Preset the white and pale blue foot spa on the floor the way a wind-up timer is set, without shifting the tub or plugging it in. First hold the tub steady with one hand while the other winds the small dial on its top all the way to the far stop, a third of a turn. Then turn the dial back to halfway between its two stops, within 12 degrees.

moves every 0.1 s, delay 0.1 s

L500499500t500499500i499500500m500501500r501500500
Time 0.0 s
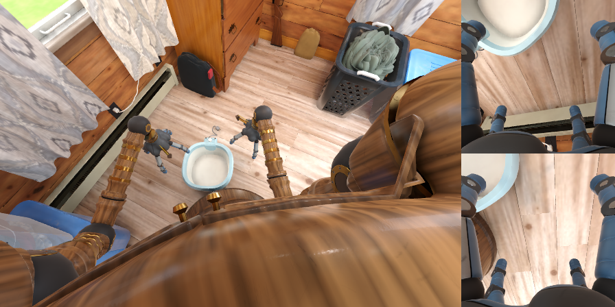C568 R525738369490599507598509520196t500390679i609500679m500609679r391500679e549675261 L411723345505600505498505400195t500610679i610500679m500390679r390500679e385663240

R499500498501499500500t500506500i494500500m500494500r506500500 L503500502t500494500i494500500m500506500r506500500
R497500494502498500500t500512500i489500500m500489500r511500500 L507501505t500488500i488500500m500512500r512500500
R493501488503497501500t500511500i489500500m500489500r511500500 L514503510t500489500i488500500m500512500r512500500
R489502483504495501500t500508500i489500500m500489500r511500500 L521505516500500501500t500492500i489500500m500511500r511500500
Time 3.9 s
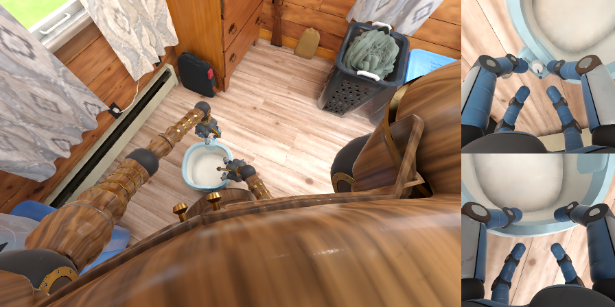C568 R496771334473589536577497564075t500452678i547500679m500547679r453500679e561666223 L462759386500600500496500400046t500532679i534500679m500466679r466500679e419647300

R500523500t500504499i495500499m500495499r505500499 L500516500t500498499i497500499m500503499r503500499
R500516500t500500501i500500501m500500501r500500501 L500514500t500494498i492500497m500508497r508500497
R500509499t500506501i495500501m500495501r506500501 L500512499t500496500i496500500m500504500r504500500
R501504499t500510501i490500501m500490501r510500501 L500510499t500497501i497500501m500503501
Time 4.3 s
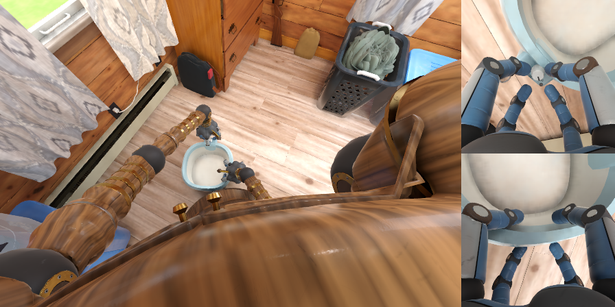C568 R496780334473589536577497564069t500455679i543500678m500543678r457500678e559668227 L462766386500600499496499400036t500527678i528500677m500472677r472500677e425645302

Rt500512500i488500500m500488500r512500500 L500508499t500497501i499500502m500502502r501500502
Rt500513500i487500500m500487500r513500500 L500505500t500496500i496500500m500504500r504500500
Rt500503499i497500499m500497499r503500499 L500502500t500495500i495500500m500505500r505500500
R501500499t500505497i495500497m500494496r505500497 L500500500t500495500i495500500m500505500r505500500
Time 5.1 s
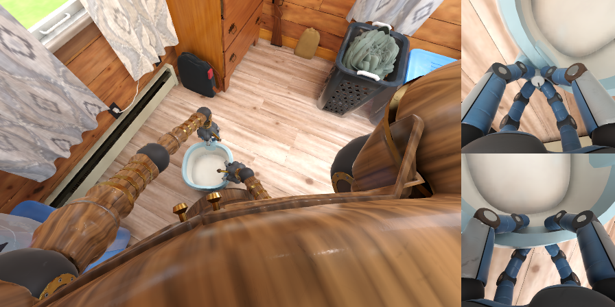C568 R496781334473589537577497563045t500467678i528499676m498532678r473501676e558668228 L462769386500600500496500400020t500519680i520500679m500480680r480500679e429645303

Ri493502497m503489495r505498498 Lt500494497i494500497m500506497r505500497
L500500499t500489495i489500493m500511493r510500493
Lt500486494i484500491m500515491r514500491
R501499498 Lt500488494m500515491
hold
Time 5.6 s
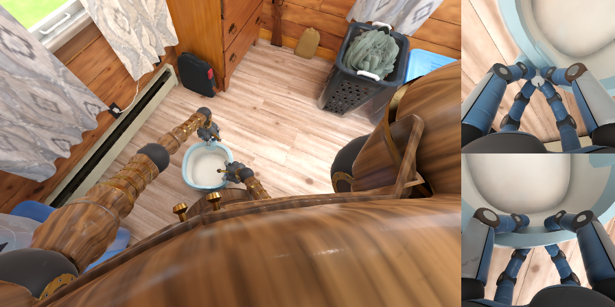C568 R496781334474589537577497563045t500467678i528499676m498531678r473501676e558668228 L462769386500600500496500400017t500518679i519500679m500481679r481500678e429645303

Rm504489495r505497498 L500499500500502500500
L500499500500508500500
L500499500500516500500
L500499500501526500500
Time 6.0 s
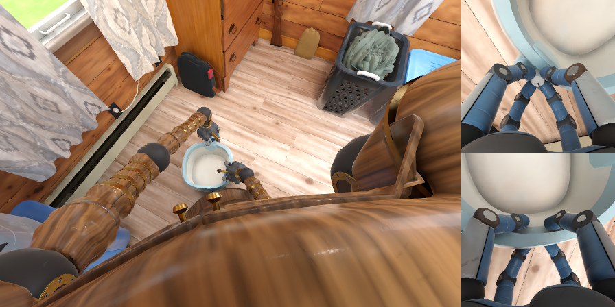C568 R496781334474589537577497563045t500467678i528499676m498531678r473501676e558668228 L462770386500600499487499401017t500518679i519500678m499481679r481500678e429644304

Ri492503496m505489495r504496498 L500499500501535500500e497496504
L500499500500543500500
L500499500500547500500
L500499500500548500500
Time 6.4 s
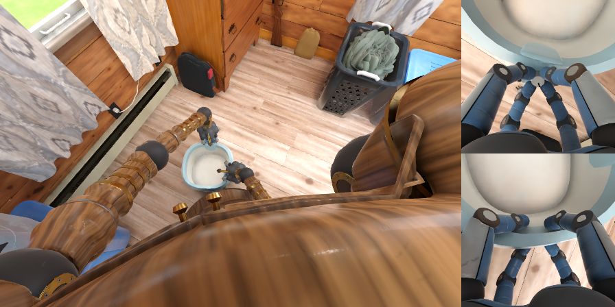C568 R496781334474589537577497563045t500467678i528499676m498531678r473501676e558668228 L462770386500600499436499423017t500518679i519500678m499481679r481500678e429643305

L500499500500548500500
L500499500501548500500
L500499500501548499500
Rm506489495r504495499 L500499500500546500500e498495505
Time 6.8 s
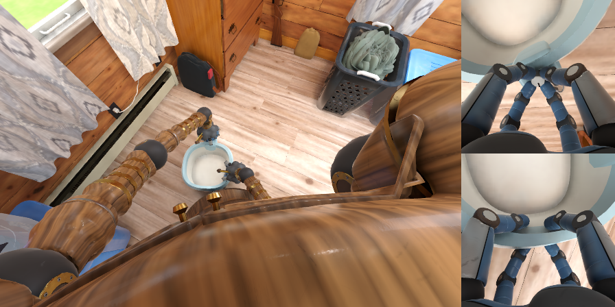C568 R496781334474589537577497563045t500467678i528499676m498531677r473501676e558668228 L462770386500600500401500485017t500518679i519499678m499481679r481500678e428642306

L500499500500542500500
Ri491504496m507489495r503495499 L500499500500536500500i486502493m501515492
L500499500500529499500
L500499499500522499500
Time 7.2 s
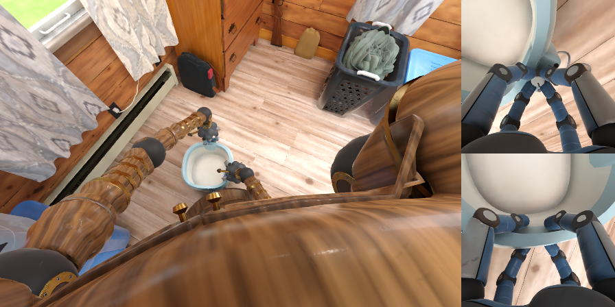C568 R496781334474589536577497563045t500467678i528499676m498531678r473500676e558668228 L462769386500600500410500543017t500518679i519500679m500481679r481500678e426641307

L500499499500516500500
L500499499500511500500
L500499499500507500500
hold
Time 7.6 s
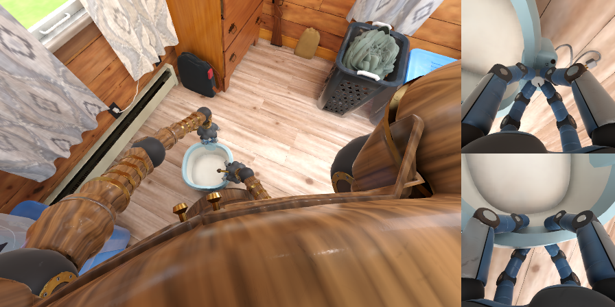C568 R496781334474589536577497563045t500467678i528499676m498531678r473500676e558668227 L462769386500600500422500562017t500518679i518499679m499481679r481501678e426640307

Li486504492m504515491r514498492
Ri490504495m508489495
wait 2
L500499500501497500500
L500499500500490500500
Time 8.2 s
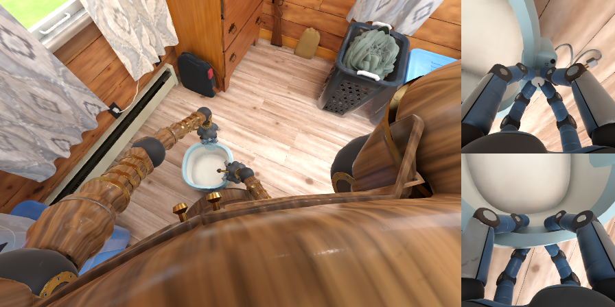C568 R496781334474589536577497563045t500467678i528499676m498531678r473500676e558668227 L462769386500600500422500563017t500518679i518499678m499481679r481501678e426640307

L500499500500480500500
L500499499500471500500
L500499499500464500500
Ri489505494m509489495r502494499 L500499499500459500500e502500499
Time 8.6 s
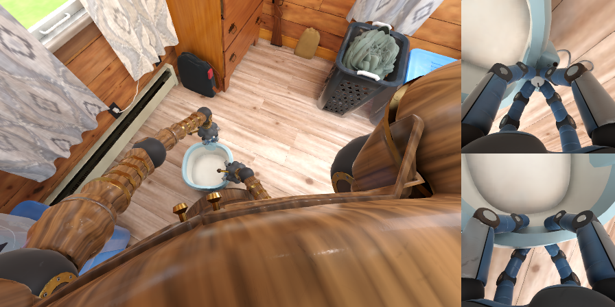C568 R496781334474589536577497563045t500467678i528499676m498531678r473500676e558668227 L462769386499600500408500539017t500518679i519501679m501481679r482499678e427641307

L500499499501458500500
L500499499501461500500m500515492r513501493
L500499499500467499500
L500499500500475499500
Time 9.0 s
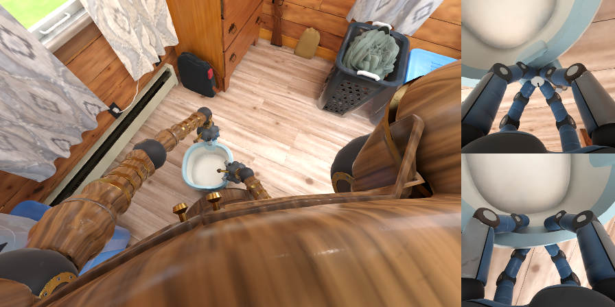C568 R496781334474589536577497563045t500467678i527499676m498531678r473500676e558668227 L462769386499600500402499479017t500518679i519501679m501481679r482499678e427642306

L500499500500483500500
L500499500500489500500
L500499500501494500500
hold
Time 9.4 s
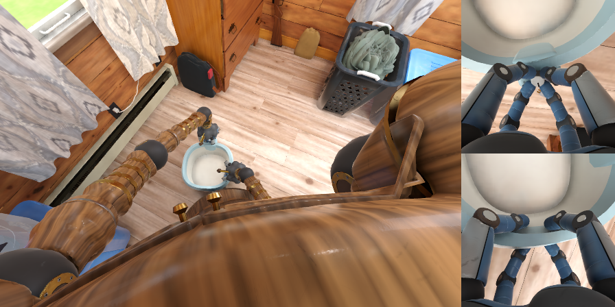C568 R496781334474589536577497563045t500467678i527499676m498531678r473500676e558668227 L462769386500600499413499452017t500518679i519501679m501481679r482499678e428642306

hold
Ri490504494m506489495r502496499 Lt500490495i486501492r512501494
Rt500504499i495502498m504495498r501498500 L500498500t500495498i493500497m500507497r506501498
R501498498t500499500i500500501m500501500r500499500 Lt500501500i500500501m500499500r499500500
Ri501500500r499500500 L500498500i501500500
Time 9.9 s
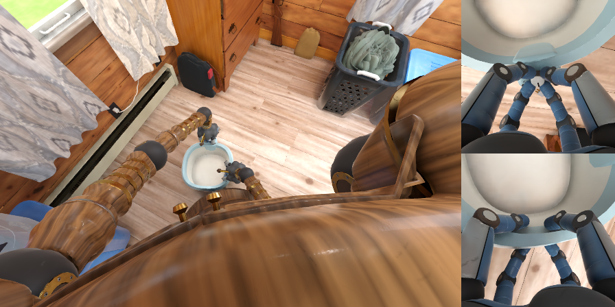C568 R496781334474589536577497563045t500467678i528499676m498531678r473500676e558668227 L462769386500600500413500450018t500518679i519501679m501481679r481499678e427643305

R500498498t500499500i502500500m500502500r498500500 L500497500t500501499i501500499m500498499r498500499
R500493498t500498499i502501499m500503500r497499500 L500494499t500501500i502500499m500498500r498500500
R501487498t500497500i503501500m500504500r496499500e507497497 L500488499t500503499i503500499m500497500r497500500
R501479499t500490500i512501501m501510501r487499501 L500479499502500500500t500510500i508500500m500491501r491500501e475502493
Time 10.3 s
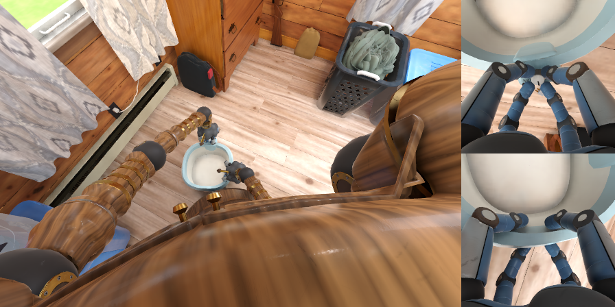C568 R496779334473589536577497564049t500464678i530499676m498533678r471501677e559668227 L462768386500600500413500450022t500521679i521501679m501479678r480499678e426643304

R500472500501500500500t500484501i518501502m501516501r482500502 L499471498505500500500t500514499i513500500m499486500r486500500e463507485
R501466502502501499500t500482500i522500502m501519501r478500502 L497467496509500499500t500516500i517499500m499483500r482500500e458512475
R502463503502501498500t500483500i522500501m501520500r479500501 L495464495511500499500t500517500i518499500m499482500r481500500
R505463505501501498500t500487500i518500500m501517500r482500500 L492464492511500499500t500517500i519500500m500481500r480501500e467518463
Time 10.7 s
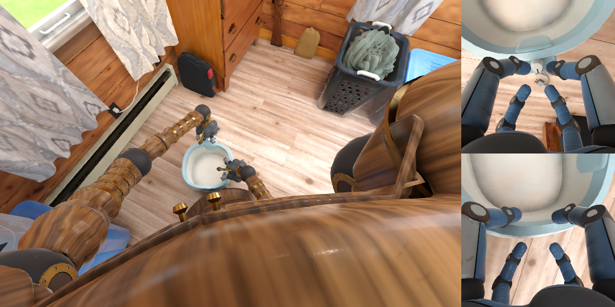C568 R497768334474589538577496564080t500448679i547500678m499548679r453500678e561666222 L461757386500600508413504450049t500535679i533500678m500466679r467499678e411647298

R508465507501501498500i511500500r489500500 L488467489511500500500t500515500i516500500m500484500r484501500e473521458
R510467509502501498500 L484471487511500500500m500490500e476518457
R512471512502501498500 L482476485511500500500e478515458
R514474513r499500500 L480480485510500500500e474507464
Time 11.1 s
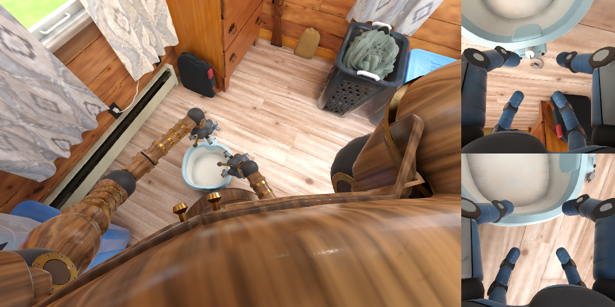C568 R500753337477589540578492562109t500436679i563500679m500564679r436500679e562664219 L456742383501597525413514452088t500554679i553500678m500446679r446500678e397654280

R516476514501501499500i501500500 L478483484510500500500e465498471
R518478517502502498500 L475485482510500500500e457489475
R517481516 L476489481509500499500e461488476
R514486512501501499500 L482493485506500499500e478496476
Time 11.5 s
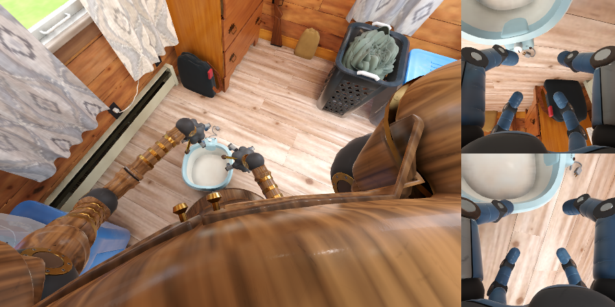C568 R507742343479588542579490561110t500435679i564500679m500565679r436500679e563665219 L447734376502591541413522455090t500555679i555500678m500445679r445500678e383655266

R509491508 L489496491504500500500e493503480
Le499503491
hold
hold
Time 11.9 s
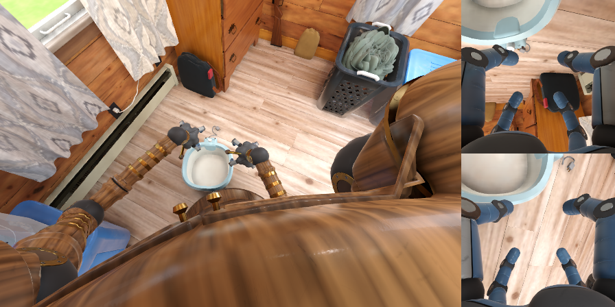C568 R512738347480588543579489560110t500435679i564500679m500565679r436500679e563665220 L441732373502588547414526457090t500555679i555500678m500445679r445500678e377654258

L500499499
hold
hold
hold
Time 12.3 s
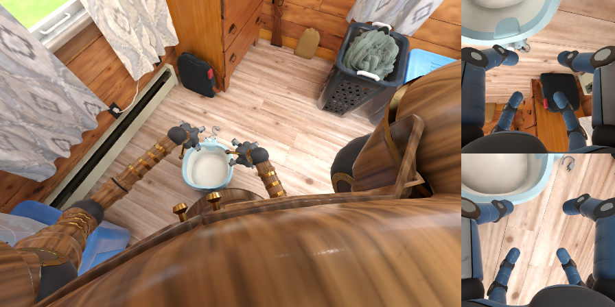C568 R512738347480588543579488560110t500435679i564500679m500565679r436500679e563665220 L441732372502588547414525456090t500555679i555500678m500445679r445500678e377654258

hold
hold
hold
hold
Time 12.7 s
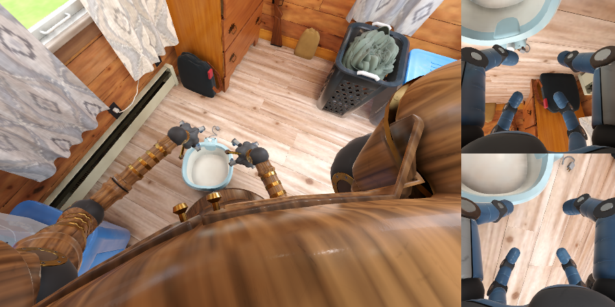C568 R511738347480588543579488560110t500435679i564500679m500565679r436500679e563665220 L441732372502588547414525456090t500555679i555500678m500445679r445500678e377654258

done
